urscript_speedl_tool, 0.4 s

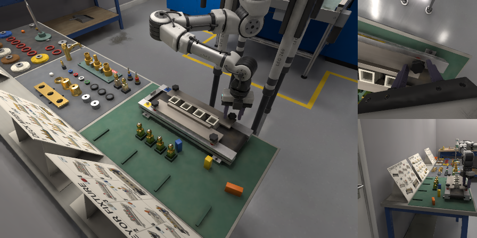R 217 615 596, 0 100 0, 99 0 -13, 46. Base. Camera 715, 0 73 69, 100 0 0

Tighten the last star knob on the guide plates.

speedl(in_tool([0.000, 0.000, 0.000, 0.00, 0.00, -1.04]), a=5)
rq_move(148)
set_base([0.000, 0.000, 0.000])
